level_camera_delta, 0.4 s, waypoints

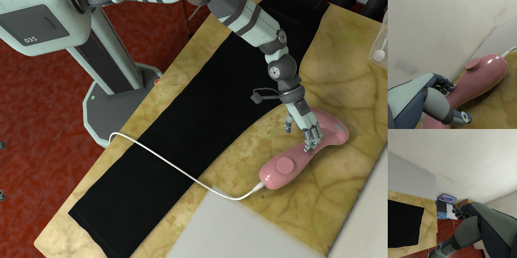R -425 475 105, 0 100 0, 18 0 -98, 81, tips 13 -10 103, 18 89 104, 3 90 105, -11 90 102. L 186 791 243, 3 92 -39, -54 34 77, 64, tips 13 -1 104, 17 -79 105, 3 -77 105, -11 -77 102. Camera 856, -12 93 33, 99 13 0

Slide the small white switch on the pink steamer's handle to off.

R501500499 L494480496501500501497t500500500i501505501m500500500r500500500
